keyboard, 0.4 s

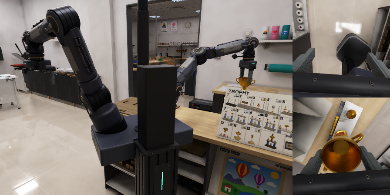R 636 195 1130, 0 100 0, -4 0 100, 76. L -542 177 899, 0 100 0, 57 0 82, 110. Base. Camera 1361, 0 27 96, 100 0 0

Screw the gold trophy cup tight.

R> a1 s1 z22
